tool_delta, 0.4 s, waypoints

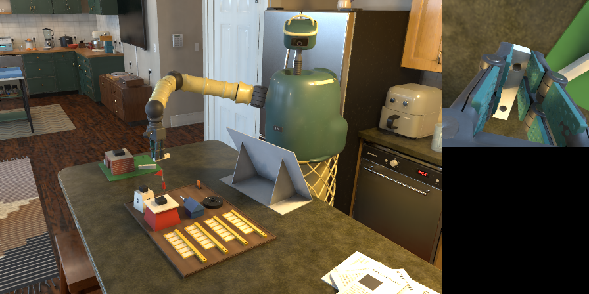R -305 682 1669, 1 100 0, -69 0 72, 18. Base. Camera 797, 0 36 93, 100 0 0

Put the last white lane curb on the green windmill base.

R489654499500500489482 B500500500
